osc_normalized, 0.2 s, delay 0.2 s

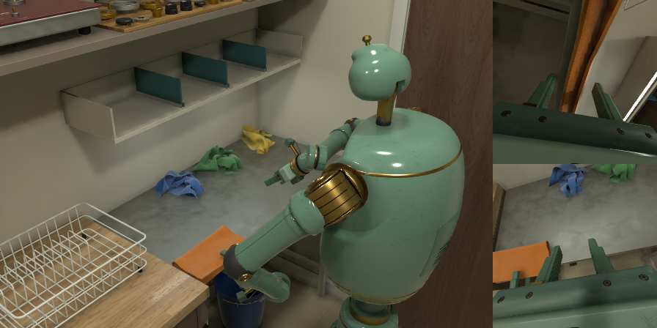R 435 -98 1068, 77 0 -64, 0 -100 0, 45. L 453 146 859, 100 -1 -3, 3 0 100, 61. Base. Camera -388 1104 1919, 54 -69 -48, -79 -61 -1

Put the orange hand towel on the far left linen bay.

[0.000, 0.000, 0.000, 0.000, 0.000, 0.000, 0.18, 0.000, 0.000, 0.000, 0.000, 0.000, 0.000, -0.11, 0.000, 0.000, 0.000]
